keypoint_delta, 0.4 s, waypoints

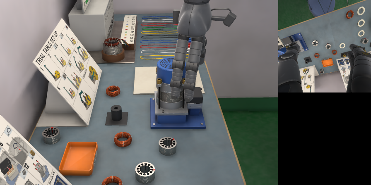R 117 382 695, 0 100 0, -37 0 -93, 152, tips 0 -91 177, 15 90 178, -15 90 178. Base. Camera 727, -2 53 85, 100 3 0

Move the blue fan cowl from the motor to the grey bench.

R499516584478499481522499520t500518500i500484499m500484499 B500500500
